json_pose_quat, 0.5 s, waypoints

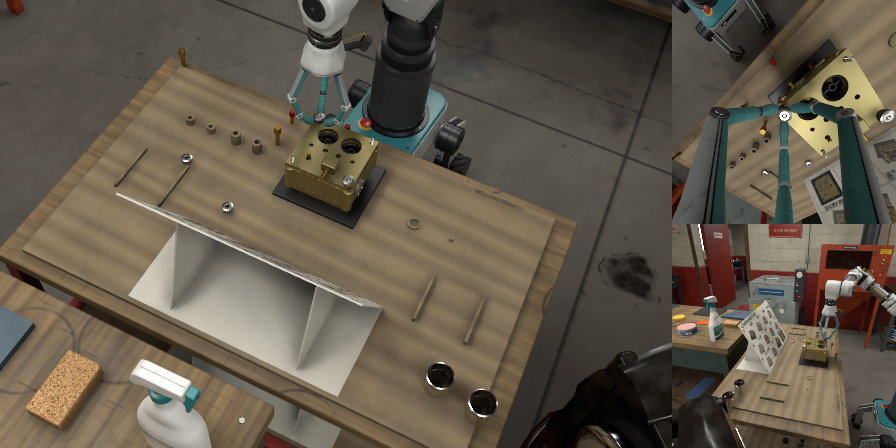R 560 51 127, -1 0 -100, 92 38 0, 23, tips 0 -17 198, 16 10 198, -16 9 200. Base. Camera 1451 535 1250, -51 -24 -83, -51 86 7
{"arm": {"position": [0.560, 0.051, 0.127], "rotation": [0.003, -0.555, -0.832, 0.001], "gripper": 0.023, "thumb": [0.000, -0.017, 0.198], "index": [0.016, 0.010, 0.198], "middle": [-0.016, 0.009, 0.200]}, "base": [0.000, 0.000, 0.000]}

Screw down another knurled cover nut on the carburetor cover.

{"arm": {"position": [0.561, 0.051, 0.127], "rotation": [0.003, 0.058, -0.998, 0.000], "gripper": 0.027, "thumb": [0.000, -0.019, 0.199], "index": [0.017, 0.010, 0.199], "middle": [-0.018, 0.010, 0.200]}}
